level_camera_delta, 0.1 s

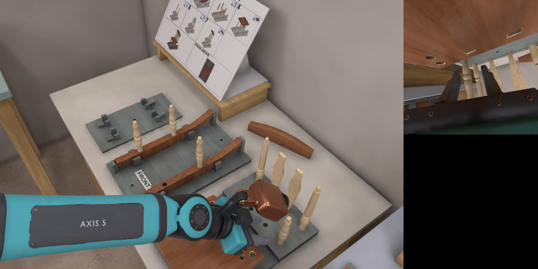R 132 735 386, 74 64 21, -26 -1 96, 40. Base. Camera 1514, 0 73 68, 100 0 0

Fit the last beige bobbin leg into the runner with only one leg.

R544506497499502499500 B500500500
